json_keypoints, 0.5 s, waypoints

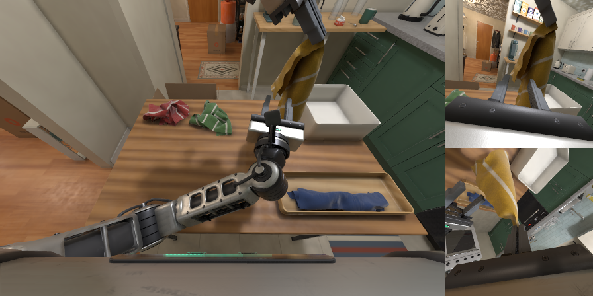R 461 -184 1233, -16 -71 -69, 80 -50 33, 2. L 424 -140 1100, 96 -27 9, -27 -96 1, 39. Base. Head 0 54. Camera 113 0 1338, 58 0 -81, 0 -100 0
{"right": {"points": [480.8, -98.9, 1315.5, 452.4, -178.5, 1229.5, 470.3, -189.7, 1236.9]}, "left": {"points": [308.6, -106.9, 1089.6, 415.4, -168.1, 1100.6, 431.6, -111.1, 1100.2]}, "base": [0.0, 0.0, 0.000], "head": [0.000, 0.948]}

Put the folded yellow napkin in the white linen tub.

{"right": {"points": [480.6, -98.8, 1315.6, 452.7, -178.6, 1229.8, 469.7, -189.3, 1236.8]}, "left": {"points": [335.8, -113.5, 1090.5, 443.4, -171.9, 1101.5, 458.0, -120.6, 1101.2]}}
